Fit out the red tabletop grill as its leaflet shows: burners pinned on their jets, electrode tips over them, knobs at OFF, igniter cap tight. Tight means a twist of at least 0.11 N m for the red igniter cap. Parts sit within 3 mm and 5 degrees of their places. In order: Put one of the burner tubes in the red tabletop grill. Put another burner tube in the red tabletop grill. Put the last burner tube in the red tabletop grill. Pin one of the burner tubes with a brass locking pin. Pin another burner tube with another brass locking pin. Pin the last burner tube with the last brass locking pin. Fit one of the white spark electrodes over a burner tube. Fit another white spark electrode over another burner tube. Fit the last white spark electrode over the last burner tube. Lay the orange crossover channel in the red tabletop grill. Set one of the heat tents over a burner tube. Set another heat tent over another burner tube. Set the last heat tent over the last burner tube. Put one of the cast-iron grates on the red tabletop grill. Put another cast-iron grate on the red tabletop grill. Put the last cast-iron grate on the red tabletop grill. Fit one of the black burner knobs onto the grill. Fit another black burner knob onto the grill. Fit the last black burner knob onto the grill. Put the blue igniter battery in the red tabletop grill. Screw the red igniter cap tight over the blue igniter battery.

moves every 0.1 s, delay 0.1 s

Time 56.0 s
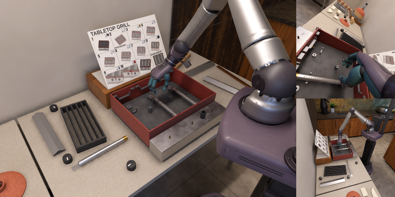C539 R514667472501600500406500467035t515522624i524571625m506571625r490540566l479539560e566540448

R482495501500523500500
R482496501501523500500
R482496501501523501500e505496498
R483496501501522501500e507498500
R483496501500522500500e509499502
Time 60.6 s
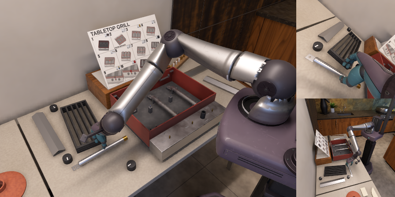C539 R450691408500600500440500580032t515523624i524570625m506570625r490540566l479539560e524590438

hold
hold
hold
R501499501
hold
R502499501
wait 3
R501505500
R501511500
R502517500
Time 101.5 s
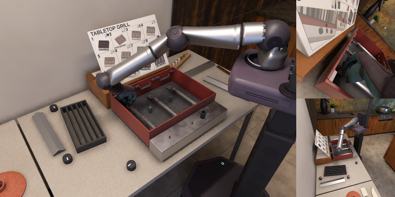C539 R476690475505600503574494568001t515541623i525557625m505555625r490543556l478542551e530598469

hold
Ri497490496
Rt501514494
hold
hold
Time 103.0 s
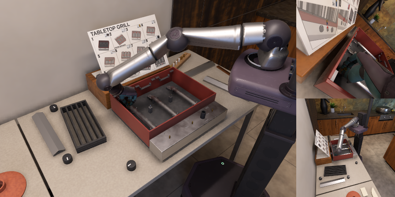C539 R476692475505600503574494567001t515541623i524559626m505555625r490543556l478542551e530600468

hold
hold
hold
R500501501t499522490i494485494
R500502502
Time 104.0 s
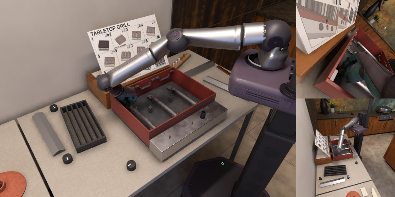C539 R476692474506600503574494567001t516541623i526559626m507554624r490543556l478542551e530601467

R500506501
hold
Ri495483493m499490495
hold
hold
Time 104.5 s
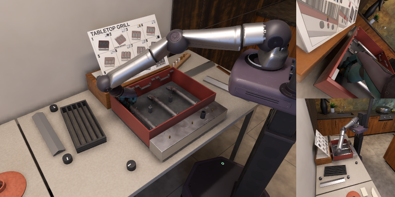C539 R476693474506600503574494567001t515541623i525559626m507554624r490543556l478542551e530601467

R500500502
R500498502
R500496502
R500495502
hold
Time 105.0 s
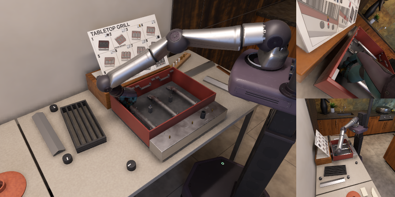C539 R476693474506600503573494568001t515541623i525559626m506554625r490543556l478542551e530601467

R500495502
hold
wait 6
R500496501t499512495i498490497m499495497
R500498501t500501500i500499500m500499500
Rt500498500i500502500m500502500
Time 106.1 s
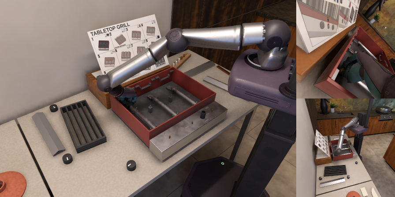C539 R476693474505600503574494568002t515540623i525560626m506554625r490543556l478542551e530601467

R501499500t500496500i499504500m501504500
Rt500491500i499508499m501512500r500499502l500499501
Rt500488501i499509499m500516500r500498503l500498503
Rt500491501i499506499m500515500r500498507l501498506
Ri499500500m500506500r500500505l500499503
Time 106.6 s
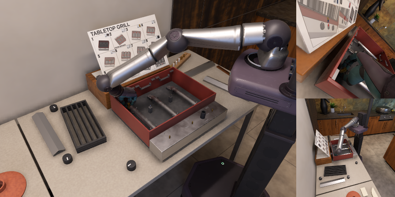C539 R475693474505600503574494567026t515528624i524570625m506569625r490541559l478540554e530601467

Rt500498500m500499500r500499503l500500502
Rr500500502l500500502
Rm500497500r500500502
Rr500500502
Rr500500502l500500502
hold
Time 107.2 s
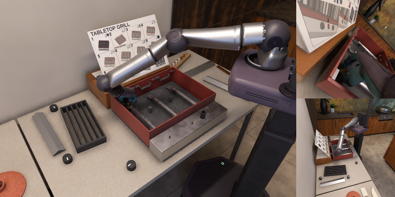C539 R475693474505600503574494567026t515527624i523568626m506567625r490541565l478540558e530601467

Rr500499501l501499502
Rr500499501
R502496501
R503490501
R503484500t500499501i500501500m500501501
R502480500
R507474498500501501500t500498500i500502500m500502500
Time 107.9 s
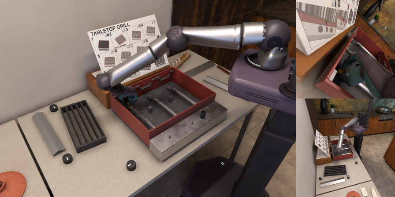C539 R476690474505600503573494568027t515526624i523568626m507568625r490540566l479539560e530599469

R517467495499504502500t500498500e507469529
R526460492498506503500t500497500i500503500m500503500
R532456491497507504500
R537463495497506503500e516451533
R542476505e518458531
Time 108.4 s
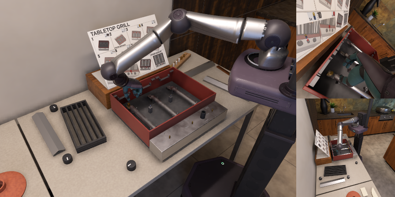C539 R483676472501600501577499563033t515523625i524571626m507571626r490540566l479539560e533585480

R546488515e519461527
R548496521e518459518
R549497523e515453508
R550498523e514452500
R550498523t500499500m500501500e514455498
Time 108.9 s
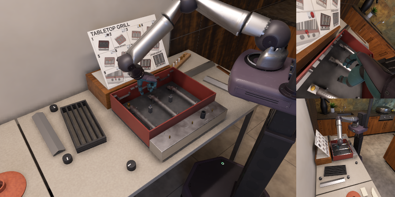C539 R501672477500600500579500562034t515523625i524572626m507571626r490540566l479539560e541567489

R550500523e514460497
R550500523e514465497
R550500523e514469498
R550500523i500501500e514472499
R549499523e514474500
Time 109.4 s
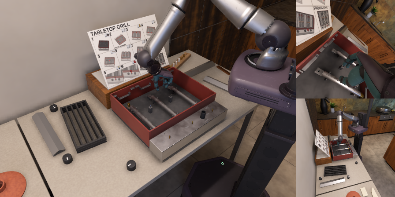C539 R522673487500600500579500561035t515522625i524572626m507572626r490540566l479539560e548548488

R546503522e511480499
R541510521e505489496
R536517520e498498494
R532522520e494504494
R529521518e492507495
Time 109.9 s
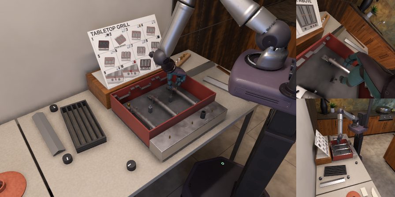C539 R537676495500600499579500561036t515522625i524572626m507572626r490540566l479539560e550544487

R524518515e492507495
R518513510e494506496
R512508507e495504497
Re497503498
R504501502
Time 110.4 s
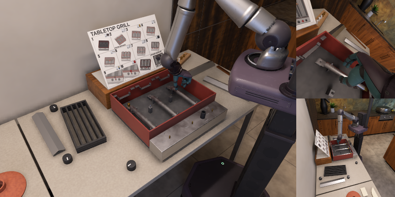C539 R545682500500600500579500561036t515522625i524572626m507572626r490540566l479539560e547546486

R502501500
hold
hold
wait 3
R501505500
R501510501e492509493
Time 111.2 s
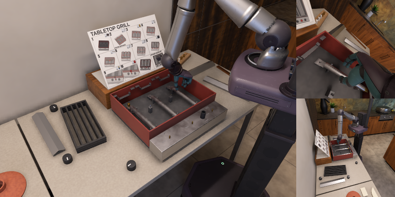C539 R545683500501600500579500561036t515522625i524572626m507572626r490540566l479539560e547546485

R501515501e488513490
R500517501501500500500i500499500e486515489
R500517500e487516491
R500517501e489516492
R500515501e491513493
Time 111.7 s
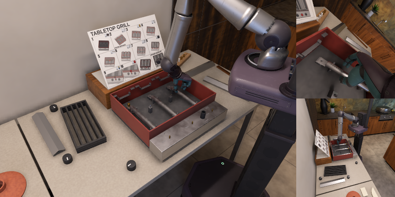C539 R545688500501600500579499561035t515522625i524572626m507572626r490540566l479539560e543551482

R500511501500500501500e493511494
R501507500e494507494
R501504500e494504493
hold
hold
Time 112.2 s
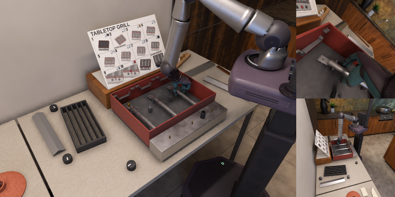C539 R545693500500600500579500561035t515522625i524572626m507572626r490540566l479539560e540555479

hold
hold
Rt500506500i500494500m500494500
hold
Rt500506500i500494500m500494500
Rt500505500i500494500m500494500
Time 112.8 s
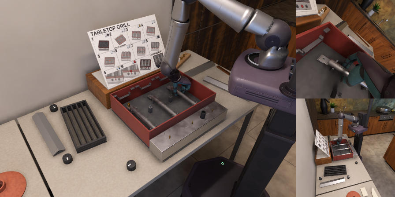C539 R545693500500600500579500561025t515527625i524567626m507567626r490540566l479539560e539555479

Rt500505500i500494500m500494500
Rt500505500i500498500m500494500
Rt500504499i500496499m500497499
Rt501512496i499493497m499494497r500500498l500500498
Rt502519493i498488496m499490495r500500497l500500497
Rt502522492i498488496m499489495
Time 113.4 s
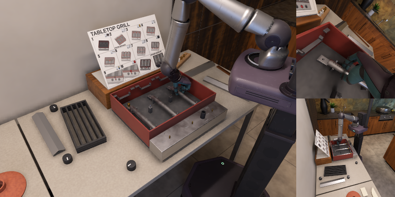C539 R545693500500600500579500561018t515531625i524563626m506563626r490540565l479539559e539555479

Ri498487496m499489495r500500497l501500497
Rr500500497
Rl501501498
Rr500500497l500500498
hold
Rr500500497l500500498
hold
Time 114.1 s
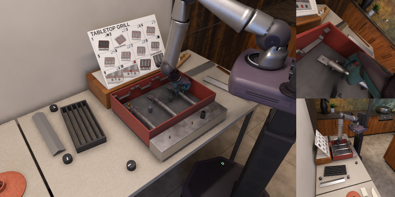C539 R545693500500600500579500561017t515531624i524563626m506563626r490540559l479539553e539555479

hold
Rr500501499l500501499
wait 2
R500500501m500489495r499501499l500501499
R500500502e498501495
R499500503e497501492
Rr500501499l500501499e496501489
hold
